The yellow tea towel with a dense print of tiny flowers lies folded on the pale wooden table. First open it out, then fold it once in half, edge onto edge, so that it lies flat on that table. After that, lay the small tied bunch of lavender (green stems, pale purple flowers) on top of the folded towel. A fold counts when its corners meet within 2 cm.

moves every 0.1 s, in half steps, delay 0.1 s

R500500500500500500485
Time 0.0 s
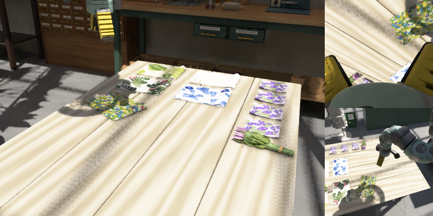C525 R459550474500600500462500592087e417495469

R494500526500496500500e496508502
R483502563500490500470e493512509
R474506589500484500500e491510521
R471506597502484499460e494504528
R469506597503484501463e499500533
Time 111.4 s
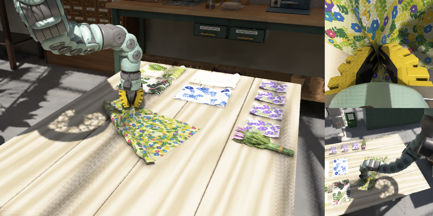C525 R475619505500600499401500488002e444556480

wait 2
R500500500
hold
R500504500
R500506500
R500508500
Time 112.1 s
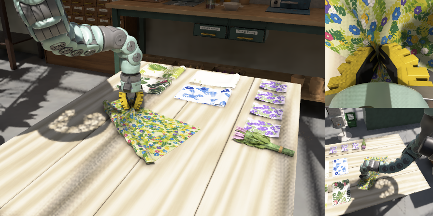C525 R475620505500600500401500488002e444557480

R500506500
R500506500
R500500500
hold
hold
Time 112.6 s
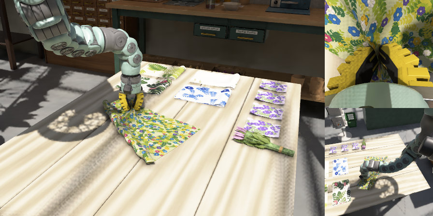C525 R475621505500600500401500488002e445557480

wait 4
R497502499
R500504500500500500512
R504504500
R512502502500500500521
R513502501
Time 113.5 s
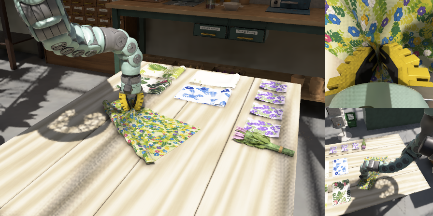C525 R476622505500600500401500488014e446557480

R513500501500500500513
R509502501
R509502501500500500507
R512502502
R512502502500500500508
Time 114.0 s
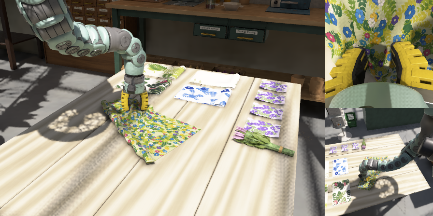C525 R479621506500600500401500488040e450556480

R512504502
R511504500500500500507
R509504501
R507502501
R504504500500500500497
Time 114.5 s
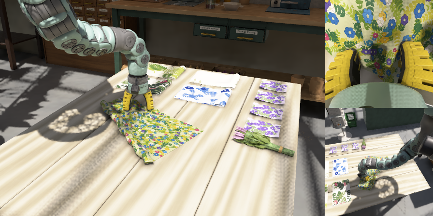C525 R482622506500600499401499488056e453556480

hold
R502502499500500500508
hold
hold
R500504500500500500510
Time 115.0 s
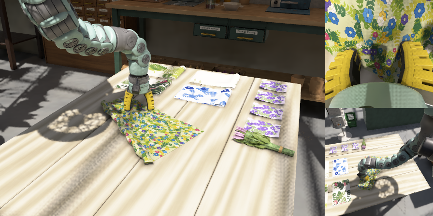C525 R482622506499600499401499488056e454556480

R500504500500500500497
R502502499502500499490
R502500499502500499490
hold
hold
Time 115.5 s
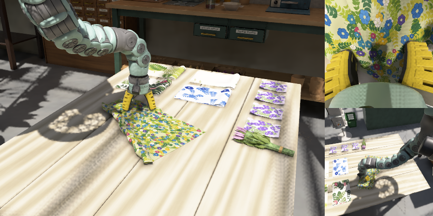C525 R482622506500600500401500488056e453556479

hold
R498502501500500500496
hold
R499498498
R499492498
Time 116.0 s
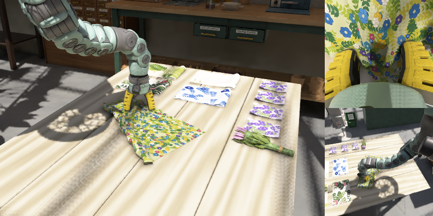C525 R482622506500600500401500488057e453556480

R502484495500498500490
R508472484500498500474
R515464468498500501460
R518464454498500501462
R520470455
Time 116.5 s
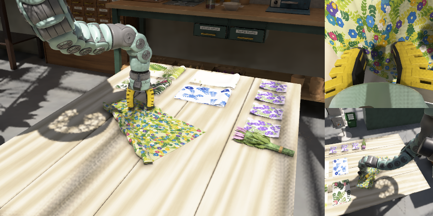C525 R484615502499600500401499488032e450554479

R512484471
hold
hold
hold
R502500499
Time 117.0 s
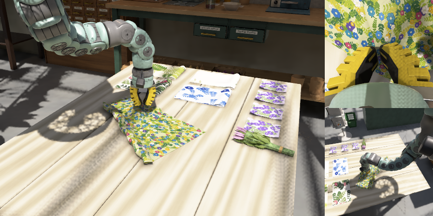C525 R486612497499600500401499488005e449554478

hold
hold
R516512502
R532524504
R540526503
R532518504502498499500
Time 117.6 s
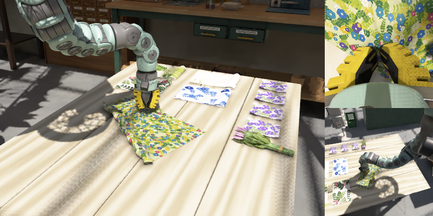C525 R491616497499600499401499488005e457555477

R518510501
hold
hold
hold
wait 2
R500504500
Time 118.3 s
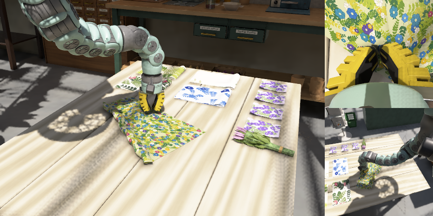C525 R493617497499600500401499487005e459555476

R500510500
R500512500
R501512502
R501510502
R500510500
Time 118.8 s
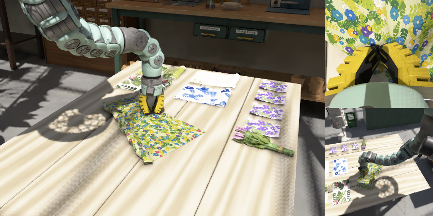C525 R493620497499600499401499487005e461556475

R500510500
R498512501
R500512500
R498512501
R497500499
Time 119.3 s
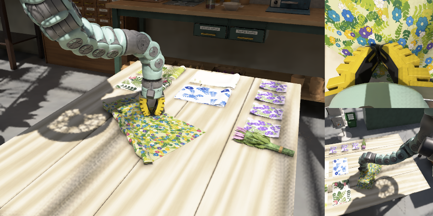C525 R494622497500600500401500487005e462556475

hold
hold
hold
hold
hold
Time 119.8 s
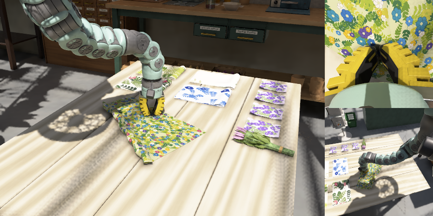C525 R493622497500600500401499487005e461556475

hold
R500504500
R497506499500500500508
R493504499
R488504498500500500517
R486504497
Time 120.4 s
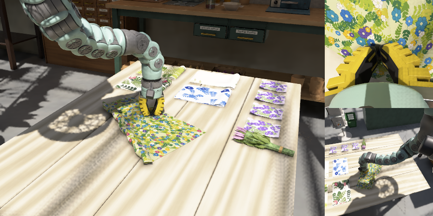C525 R493622497500600500401500487013e460557475

R486504497500500500516
R488504496
R488504496500500500509
R486506497
R486506497500500500509
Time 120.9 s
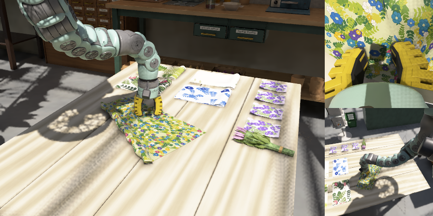C525 R490622497500600500401500487039e456558475

R486506497
R488506496498500501509
R488506496
R490506498500500500509
R490506498
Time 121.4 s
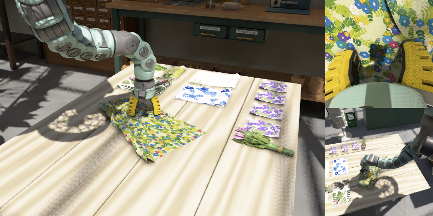C525 R487622497500600499401500487065e452558475

R490506498500500500510
R490508498
R488508498500500500513
R487508499
R488508498
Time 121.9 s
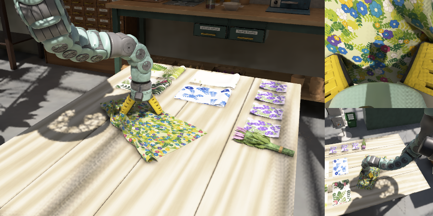C525 R484624496500600500401500487087e450560475

R495506498
hold
R500502500
hold
hold
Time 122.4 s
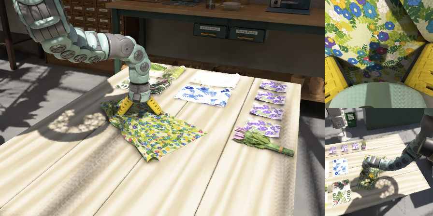C525 R483625496500600500401500487087e449560475

hold
hold
R500494500
R499484498
R502468499
R504454498
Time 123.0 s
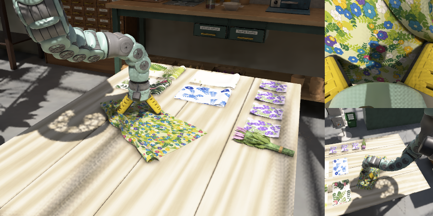C525 R483621496500600500401500487087e448559476

R504436500
R502430499
R501452502498500501500
R500482500
hold
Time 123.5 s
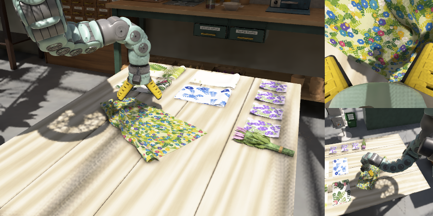C525 R483609496500600500401500487087e445554478

hold
R489500509500514500488
R474502515500530500477
R463502520500536500500
R465502519500538500465
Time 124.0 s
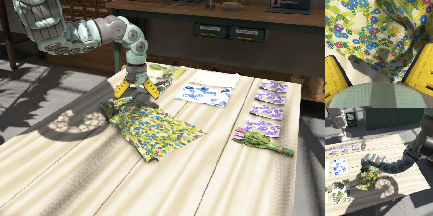C525 R478609499500600500400500507087e442553479

R468504517500538500500
R472508516500534500500
R470516517500522500500
R470524517
R478518509
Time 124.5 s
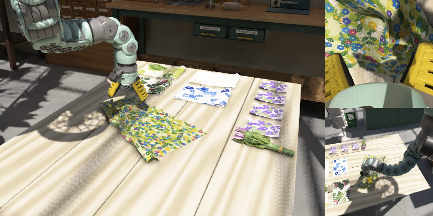C525 R471612503501600500404501527073e436553481

hold
hold
R503500501
R500504500
R499516498501500502500
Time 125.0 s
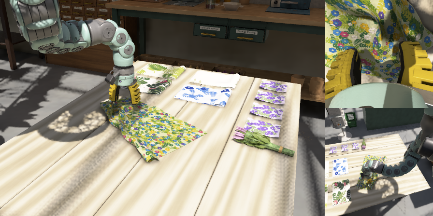C525 R470614503500600500404500526053e436554481

R499528498
R501530497
R500526500
R498520501
R497516497
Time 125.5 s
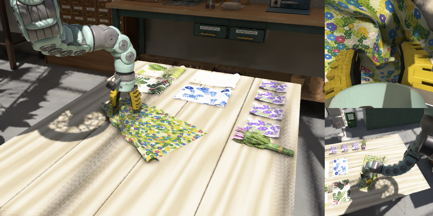C525 R470620503499600500404499527053e438557479

R498508496502500499460
R503500501502500499460
R500500500500500500460
hold
R500500500500500500460
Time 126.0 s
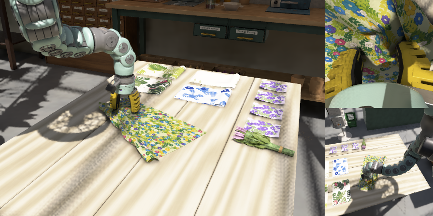C525 R470621503499600500404499527041e438557479

R501500502500500500466
hold
hold
hold
R499500498500498500497
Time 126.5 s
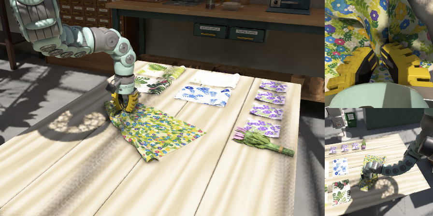C525 R470620503499600500404499527006e438557479

hold
hold
R500500500500502500505
hold
hold
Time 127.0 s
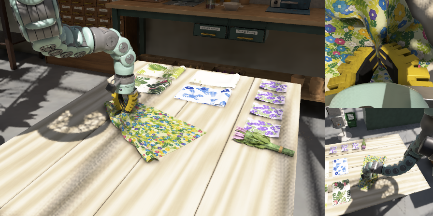C525 R470620503499600500404499527004e438557479

hold
hold
R500500500500498500497
hold
hold
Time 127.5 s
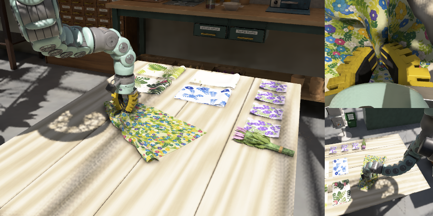C525 R470620503499600500403499526006e438557479

R500500500500500500505
hold
R500500500500502500490
R500500500
R500498500
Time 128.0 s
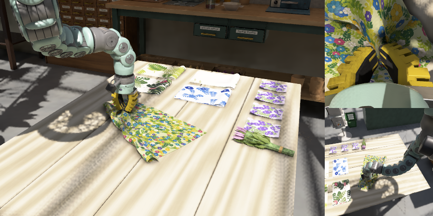C525 R470620503499600500404499527004e438557479

R500496500
R500494500
R500494500
hold
hold
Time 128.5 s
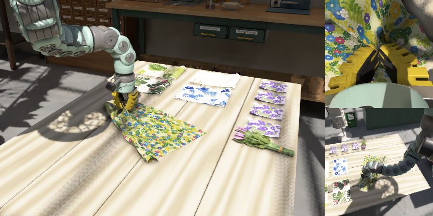C525 R470619503499600500404499527000e437557479

R499500498
hold
hold
hold
hold
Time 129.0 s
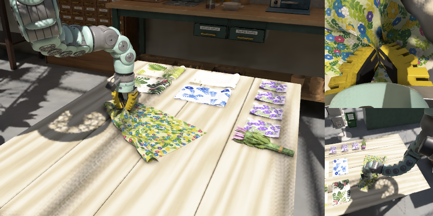C525 R470619503499600500404499527000e437557479

R500488500499498498500
R500476500
R492466501
R488466503
R488476503
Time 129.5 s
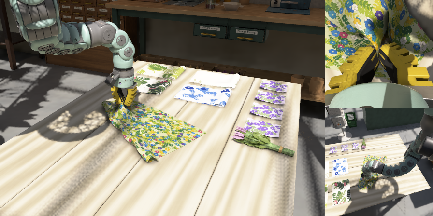C525 R469613503500600500403500526000e434554480

hold
hold
hold
hold
hold
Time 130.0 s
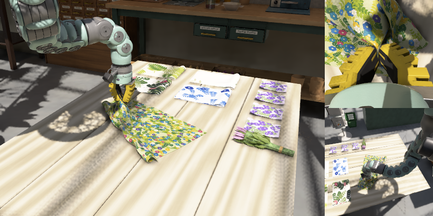C525 R468611503500600500403500526000e433553481

hold
hold
hold
hold
hold
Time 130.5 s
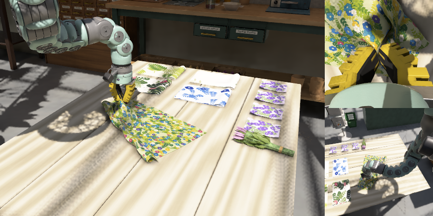C525 R468611503500600500403500526000e434553481

hold
hold
hold
R500500500
hold
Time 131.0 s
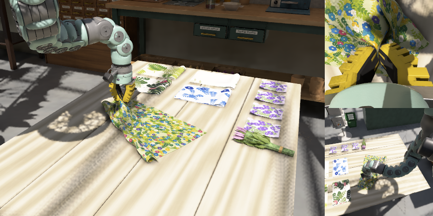C525 R468611503500600500403500526000e434553481

hold
hold
hold
hold
hold
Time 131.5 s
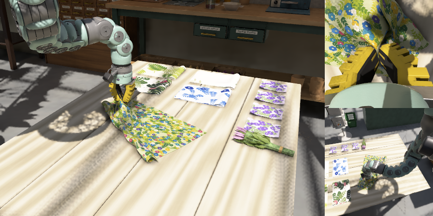C525 R468611503500600500403500526000e434553481

hold
R493492494501488497500
R487484490504476494500
R482482488504470494500e463488494
R482482488503468492500
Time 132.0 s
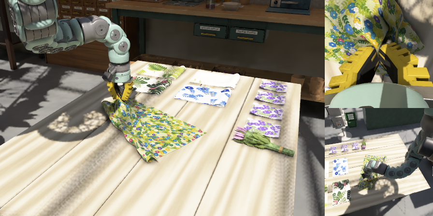C525 R466609502503600503401502513000e429552480

R482482488502468495500
R484484487502470495500
R492488492500482496500
R497496497501492497500
hold
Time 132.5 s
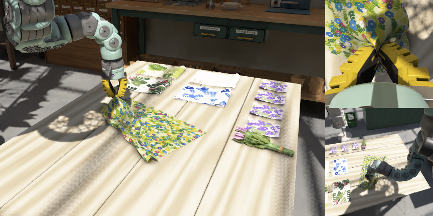C525 R463605500506600506400506493000e423551478

R500500500500500500500
hold
hold
hold
hold
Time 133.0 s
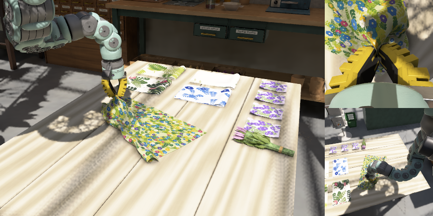C525 R463605500506600506400506493000e423551478

hold
hold
hold
hold
hold
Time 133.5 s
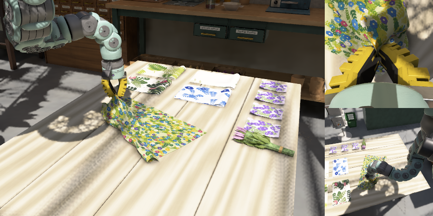C525 R463605500506600506400506493000e423551478

hold
R500502500e500494500
Re502490499
Re503488497
R498502501e504486494
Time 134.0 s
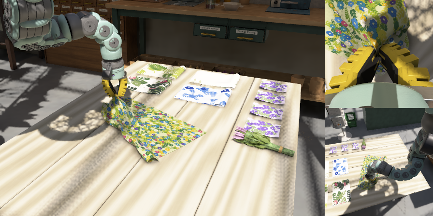C525 R463605500506600505400506493000e423549477

R498500501e504484494
R498500501e504482494
Re506480493
R498500501e508478492
R501498502e508478492
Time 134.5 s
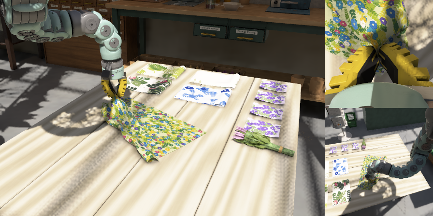C525 R463605500506600505400506493000e425544476

R498498501e508478492
R498498501e510476492
Re510476494
R500498500503500501500e510480494
R497498499e508482494
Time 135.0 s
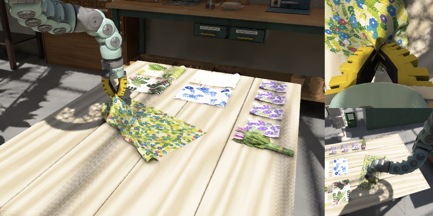C525 R463605500506600505400506493000e428539474

Re507484495
Re505488496
hold
hold
hold
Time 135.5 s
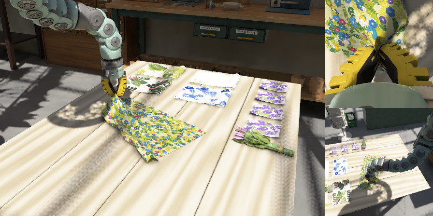C525 R463605500506600505400506493000e429536474

hold
hold
hold
hold
hold
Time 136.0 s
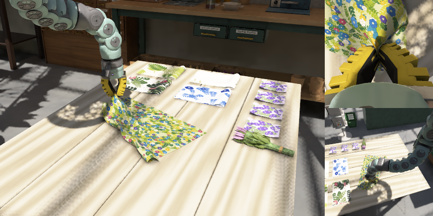C525 R463605500506600506400506493000e429536474

hold
hold
hold
R479490491503488492500
R458480483505474487500
R445478473507468484500
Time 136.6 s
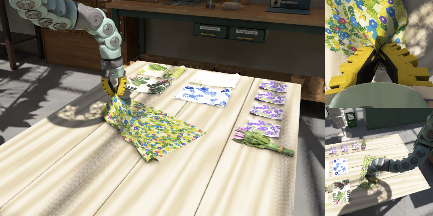C525 R460604499508599508401509487000e422535472

R452480472507468484500
R452486472500468485500
R448492474494468485500
R449500476488468488500
R448508474485468489500
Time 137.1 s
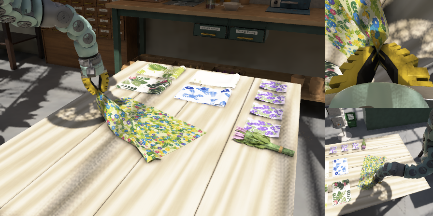C525 R447600493517598512411521460000e405533463

R451516477481470491500
R452522479479472491500
R456530483477474492500
R462534486479476491500
R471538488492482492500
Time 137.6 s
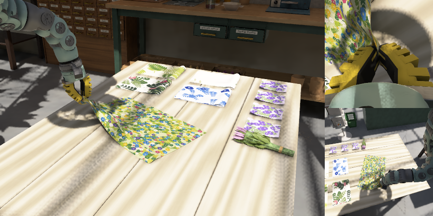C525 R435605488523597500425518436000e400535458

R478540489510488492500
R484542492525492492500
R487540495530496494500
R492524497523498497500
R497508497e505510474
